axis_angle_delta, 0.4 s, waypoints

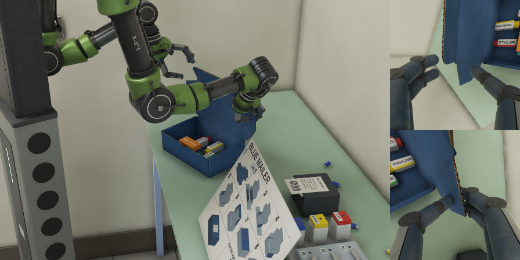R 559 -157 189, 50 39 -77, 86 -25 43, 0, tips 0 -9 144, 12 5 146, -12 7 146. L 463 97 294, 73 -18 -66, -68 -9 -73, 45, tips 0 31 146, 12 -32 147, -12 -31 146. Base. Camera -459 -1439 1043, 47 74 -48, 85 -53 0

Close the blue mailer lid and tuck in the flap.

right position: 0.1 -0.1 0.0; rotation: 0.19 -0.08 0.98 0.1; thumb: 0.0 2.3 -1.4; index: 0.0 -1.9 -1.0; middle: 0.0 -1.9 -1.1
left position: 4.6 5.4 -4.0; rotation: -0.74 0.67 0.10 11.6; gripper: 5.0; thumb: 0.0 0.2 0.0; index: 0.0 -0.1 0.0; middle: 0.0 -0.2 0.0
base: 0.0 0.0 0.0
